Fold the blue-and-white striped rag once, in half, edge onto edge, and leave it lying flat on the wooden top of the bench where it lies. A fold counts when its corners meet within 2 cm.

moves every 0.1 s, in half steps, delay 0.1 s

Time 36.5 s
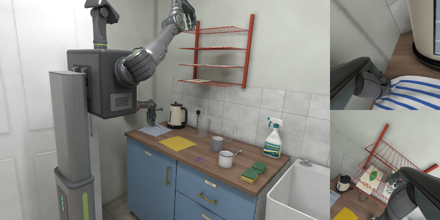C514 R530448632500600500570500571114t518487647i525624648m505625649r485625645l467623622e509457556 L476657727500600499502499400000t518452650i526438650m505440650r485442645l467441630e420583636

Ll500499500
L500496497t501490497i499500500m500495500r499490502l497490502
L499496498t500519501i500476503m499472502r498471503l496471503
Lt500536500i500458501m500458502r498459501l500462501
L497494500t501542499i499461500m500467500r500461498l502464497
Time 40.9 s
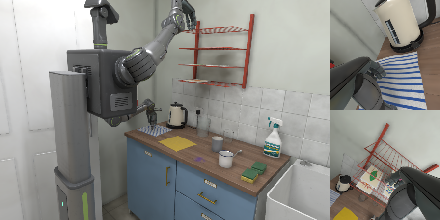C514 R530448632500600500570500571114t518487647i525624648m505625649r485625645l467623622e509457556 L478648689500600499486499401086t518496648i525393650m505393649r485392645l467389628e407609609

L501522502
L500518500
L500508497
L500498497
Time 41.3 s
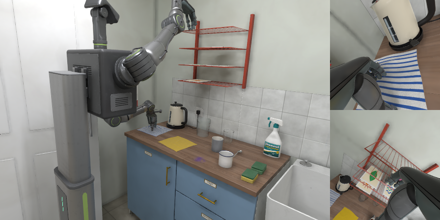C514 R531448632500600500570500571114t518487647i525624648m505625649r485625645l467623622e509457556 L478652689500600499485499401086t518496648i525393650m505393649r485392645l467390628e407609609

L500496497
L500498497
L500500497
L500502497
hold
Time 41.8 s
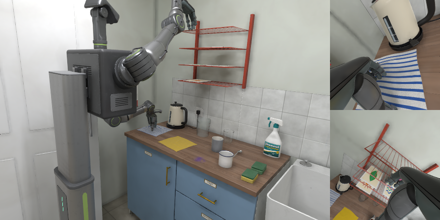C514 R530448632500600500570500571114t518487647i525624648m505625649r485625645l467623622e509457556 L478652689500600499485499401086t518496648i525393650m505393649r485392645l467390628e407609609

hold
L499500496
L499500496
hold
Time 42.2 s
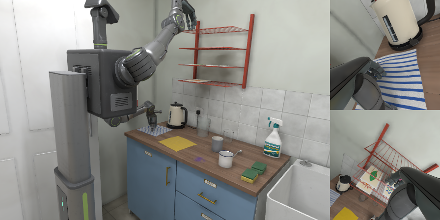C514 R530448632500600500570500571114t518487647i525624648m505625649r485625645l467623622e509457556 L478652689500600499485499401086t518496648i525393650m505393649r485392645l467390628e407609609

hold
L500498497
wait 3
L500498497
L500500497
L500502497
hold
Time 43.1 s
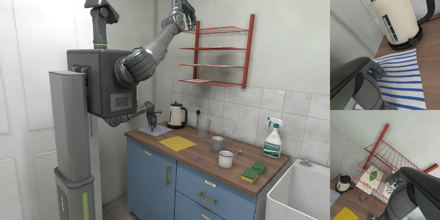C514 R530448632500600500570500571114t518487647i525624648m505625649r485625645l467623622e509457556 L478653689500600499485499401086t518496648i525393650m505393649r485392645l467390628e407609609

hold
L499500498
hold
hold
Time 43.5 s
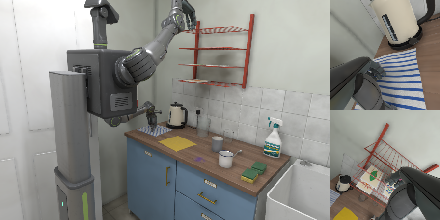C514 R530448632500600500570500571114t518487647i525624648m505625649r485625645l467623622e509457556 L478653689500600499485499401086t518496648i525393650m505393649r485392645l467390628e407609609

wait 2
L499498496
L499500496
L500502497
L500504497
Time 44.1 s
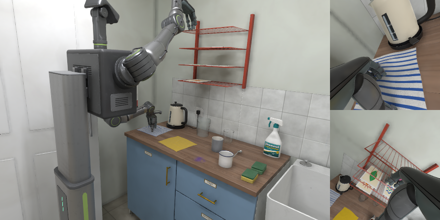C514 R530448632500600500570500571114t518487647i525624648m505625649r485625645l467623622e509457556 L478654689500600499485499401086t518496648i525393650m505393649r485392645l467390628e407609609

L500504497
L500504497
L499504496
hold
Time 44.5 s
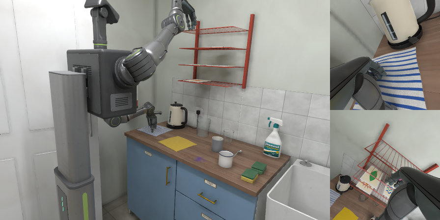C514 R530448632500600500570500571114t518487647i525624648m505625649r485625645l467623622e509457556 L478655689500600499485499401086t518496648i525393650m505393649r485392645l467390628e407609608

hold
L500498497
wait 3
L500498497
L500500497
hold
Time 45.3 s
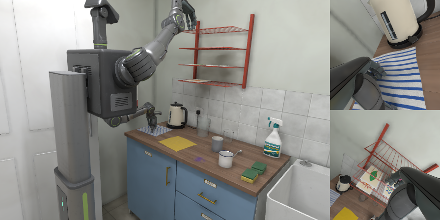C514 R530448632500600500570500571114t518487647i525624648m505625649r485625645l467623622e509457556 L478655689500600499485499401086t518496648i525393650m505393649r485392645l467390628e407610608

L500500497
L500500497
L499502496
hold
